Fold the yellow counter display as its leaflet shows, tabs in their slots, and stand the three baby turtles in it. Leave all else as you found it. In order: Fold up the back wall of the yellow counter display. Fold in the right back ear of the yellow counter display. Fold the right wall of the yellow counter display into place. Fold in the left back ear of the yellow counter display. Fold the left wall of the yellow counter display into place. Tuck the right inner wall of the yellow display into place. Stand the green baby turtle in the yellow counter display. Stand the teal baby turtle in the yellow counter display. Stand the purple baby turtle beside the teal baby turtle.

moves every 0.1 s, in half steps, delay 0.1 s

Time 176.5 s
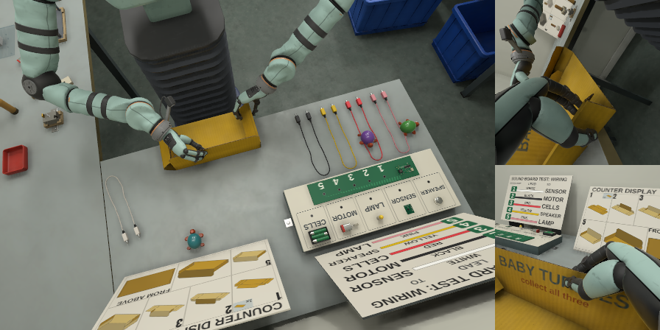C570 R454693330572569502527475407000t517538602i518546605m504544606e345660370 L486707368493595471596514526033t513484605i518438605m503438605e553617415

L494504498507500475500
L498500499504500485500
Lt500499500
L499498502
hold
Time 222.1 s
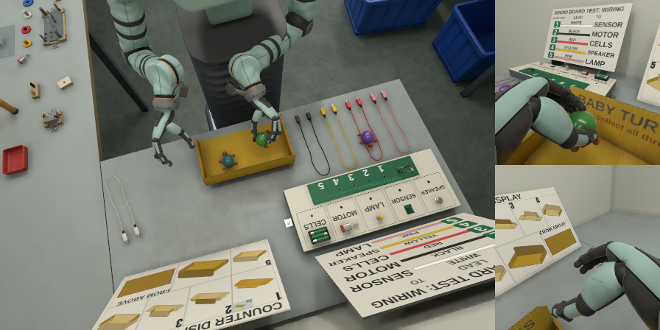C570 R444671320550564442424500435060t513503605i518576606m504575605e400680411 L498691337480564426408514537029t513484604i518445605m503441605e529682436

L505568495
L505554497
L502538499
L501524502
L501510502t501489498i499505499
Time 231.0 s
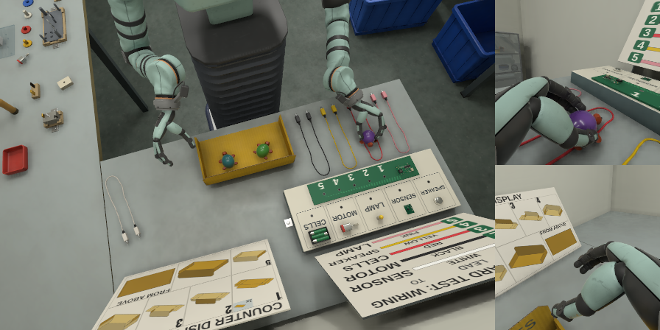C570 R444670320550564442424500435060t513503605i518576606m504575605e399680411 L582707346504558418401515506030t513485605i518444605m503441605e560678456

L499460502
L499450502
L499444502e510496501
L500442500e513496499
L500454500e507498498
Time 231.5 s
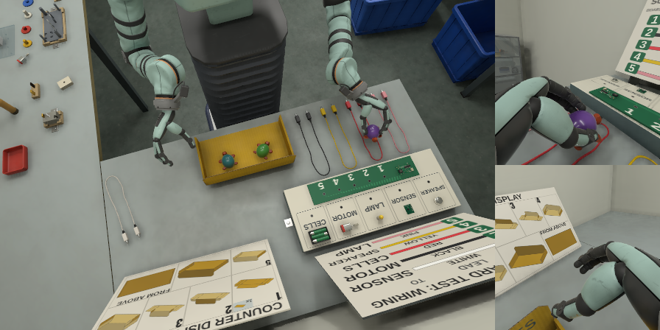C570 R444670320550564442424500435060t513503605i518576606m504575605e399680411 L582696346504558418401514506030t513485605i518444605m503441605e561677457

hold
L498492501m500505498
hold
hold
L473476501500502500500m501504499
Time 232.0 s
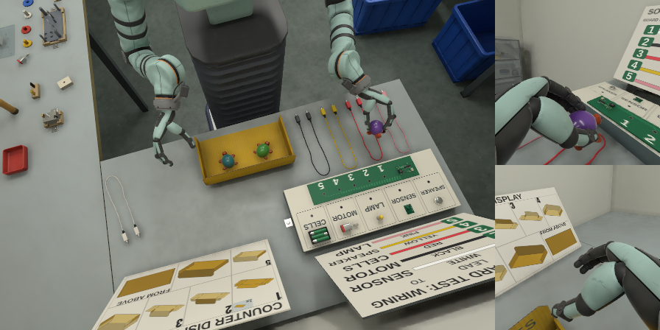C570 R444670320550564442424500435060t513503605i518576606m504575605e399680411 L582690345504558418401515506029t513485605i518444605m503441605e562677456

L442456500500506500500
L420464503498508499500e468510495
L408482503498508499500t500489498e461512497
L402492502500508500500t501488497i499506498m500505498e455512496
L402496502500508500500t501486497i499507498m500506498e454512495
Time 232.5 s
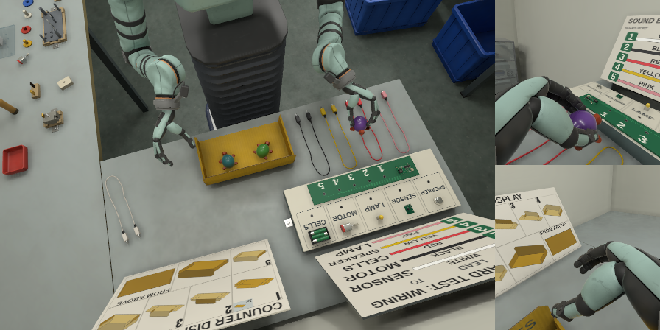C570 R444670320550564442424500435060t513503605i518576606m504575605e399680411 L566684346500557418402515510029t513485605i518444605m504441605e555679456

L401496504500510500500t500489498i499506499m500505498e453510497
L401498504499510502500t500488498e453508497
L401498504499510502500t500489498e454506495
L401498504500510500500t501488498i500507498m500506498e454504493
L402498502500510500500t501490498i500506498m500505498e455502491
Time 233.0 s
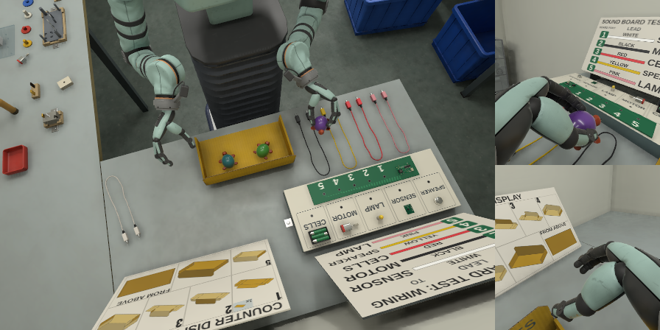C570 R444670320550564442424500435060t513503605i518576606m504575605e400680411 L538684346493557418403514518029t513484604i517445605m504441605e541682455

L402498502500510500500t501488498m500506498e455502490
L403496504500510500500t500487498i500506498e455500490
L403498504500510500500e455498490
L401498504499510502500e466498480
L402498502499510502500t500489498i500505499e484500462
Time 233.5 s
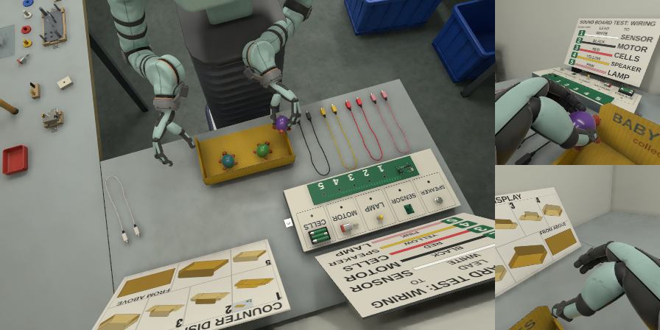C570 R444670320550564442424500435060t513503605i518576606m504575605e399680411 L510684347486557419405515527028t513484604i518445605m503441605e528682452

L404500502500510500500t500487498i499506499e493500450
L408506501500510500500e493498444
L422524495501508502500e497496445
L439546489501506502500i500506498e501494446
L469562485e514496450
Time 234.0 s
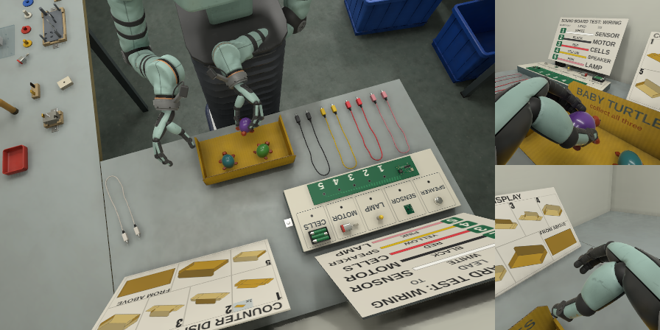C570 R444670320550564442424500435060t513503605i518576606m504575605e399680411 L484687347480557420407515534028t513484605i517446605m503441605e524682439

L494570484e524496457
L506562487502502501500e514498479
L506548493e497500503
L502534499e490502514
L502524501e488500513
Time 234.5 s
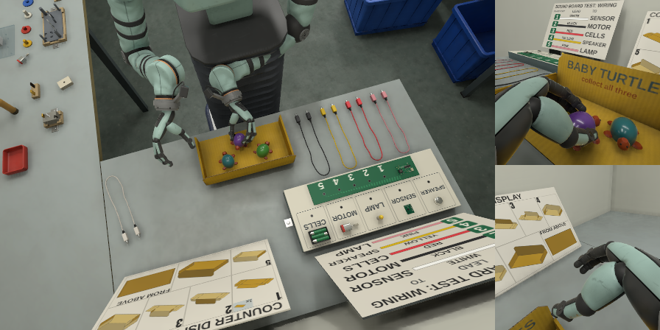C570 R444671319550564442424500435060t513503605i518576606m504575605e399680411 L480704343479557421408515535028t513484605i518446605m503441605e526681431

L501512502t499490498i500504499e493500509
Lt499492499i500503500m501505499e499500504
Lt499491498i499504499
Lt499489498i499506498m500506498
Lt499491499i499505499m500505499
Lt500497500i500501500m500502500
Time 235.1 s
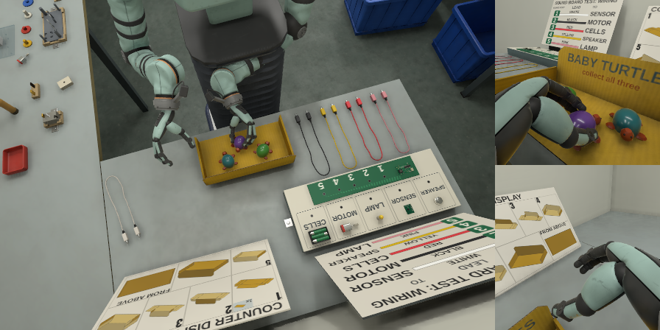C570 R444670320550564442424500435060t513503605i518576606m504575605e399680411 L480707343479557421408515536029t514484605i518445605m504441605e524681433

Lt500501500i500499500m500499500
Lt500501500i500499500m500499500
Lt500502500i500498500m500498500
Lt499502500i500498500m500497500
Lt499506500i500493500m500494500
Lt499510500i500483500m500488500
Lt499511500i499482500m500488500
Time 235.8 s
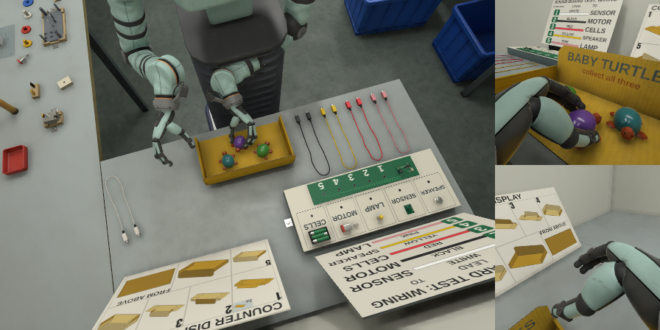C570 R444671320550564442424500435060t513503605i518576606m504575605e399680411 L480708343478557421408515536037t514488605i518440605m504437605e524681433

Lt499506500i499489500
hold
hold
hold
hold
L501492504
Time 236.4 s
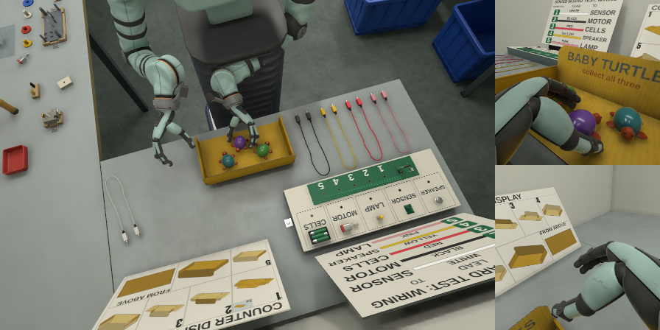C570 R444670320550564442424500435060t513503605i518576606m504575605e399680411 L480708343478557421408514536060t512497605i517424606m504425605e524681433

L500472516e511502505
L498452531e520504503
L499440535e520502502
L499432533e511502505
L504418522e506500500
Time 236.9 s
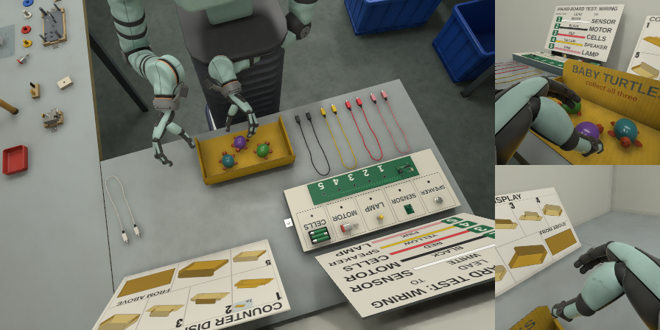C570 R444670320550564442424500435060t513503605i518576606m504575605e399680411 L480697349478558421408514536060t512497605i517424606m504425605e528681434

L514408510e498500501
L547424503501496502500e511502511
L581448502503492503500e534504518
L597468502501492502500e550504520
L603480502501492502500e558502522
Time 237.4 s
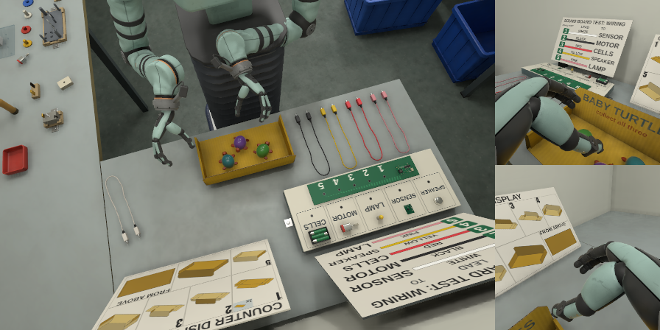C570 R444670320550564442424500435060t513503605i518576606m504575605e399680411 L492679351479559422407512533060t512497605i517424606m504425605e532682436

L605484502503490505500e558500522
L605484504503490505500e556496522
L603484504503490503500e545496531
L603484502503492503500e532494536
L603484502503492503500e535492531
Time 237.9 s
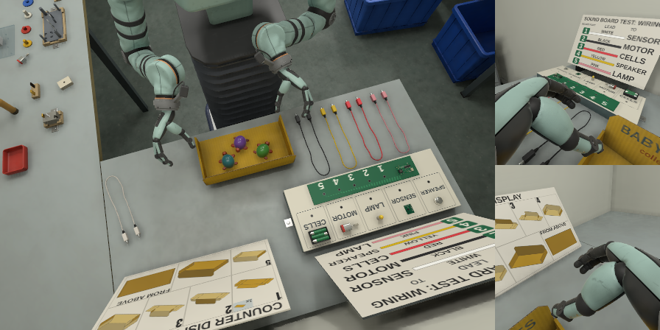C570 R444670320550564442424500435060t513503605i518576606m504575605e399680411 L521675351482561422404506527060t512497605i517424606m504425605e547682443

L603484504503490503500e544490521
L603484504503490503500e547486517
L603486504505490504500e547484517
L603484504505490504500e546482515
L595484502503492503500e542482512
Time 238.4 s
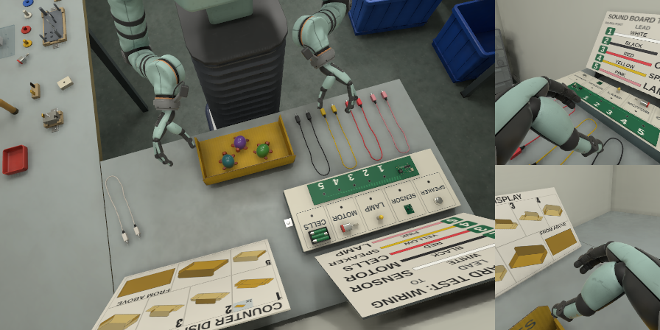C570 R444670320550564442424500435060t513503605i518576606m504575605e399680411 L550672352486563424402501519060t512497605i517424606m504425605e560678450

L558488502e525490507
L518494503e508498502
Le501500498
L498496501500498500500
hold
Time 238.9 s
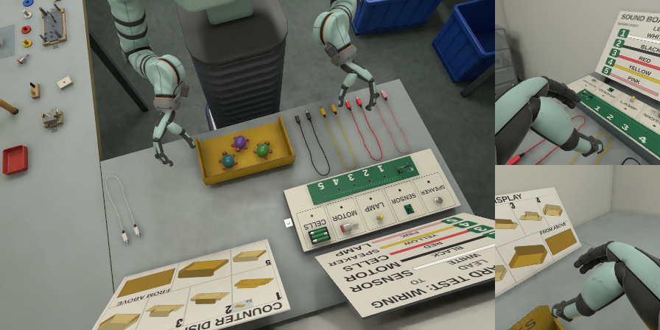C570 R444670320550564442424500435060t513503605i518576606m504575605e399680411 L560670352487564424401500517060t512497605i517424606m504425605e566676452

hold
hold
hold
hold
hold
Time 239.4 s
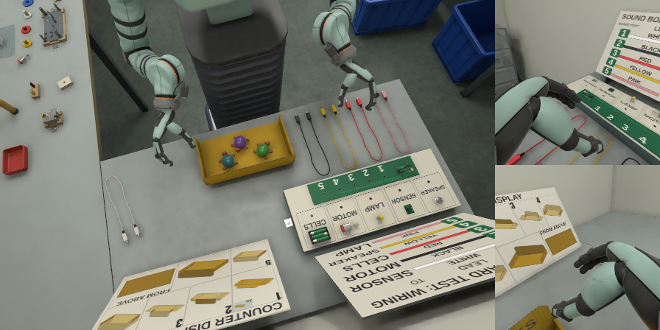C570 R444670320550564442424500435060t513503605i518576606m504575605e399680411 L560670352487564424401500516060t512497605i517424606m504425605e566676451

hold
hold
hold
hold
hold
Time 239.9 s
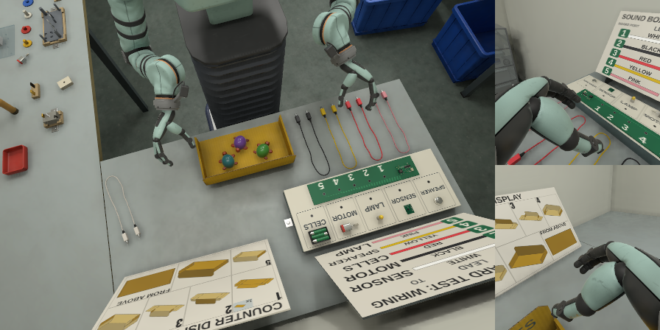C570 R444670320550564442424500435060t513503605i518576606m504575605e399680411 L560670352487564424401500516060t512497605i517424606m504425605e566676451

done
